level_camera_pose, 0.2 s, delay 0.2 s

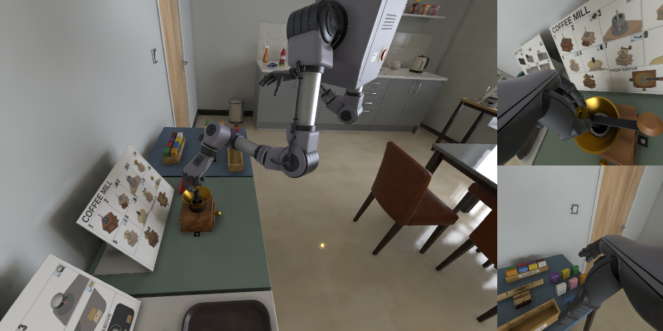R 132 349 1250, -54 82 -19, -65 -27 71, 96, tips 15 -12 123, 26 105 124, 5 106 125, -16 106 122, -40 102 103. L -170 565 654, 0 100 0, 67 0 74, 21, tips 17 -28 124, 22 -63 124, 5 -65 125, -11 -40 62, -27 -38 56. Base. Camera 759, 4 57 82, 100 -6 0
R533587562446582481435473571096t500500500i500500500m500500500r500500500l500500500 L457641413500600500567500574021t500500500i500500500m500500500r500500500l500500500 B500500500

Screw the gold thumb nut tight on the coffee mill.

L458641413500600500599500488006t500481494i500507499m500512496r500499496l500499497
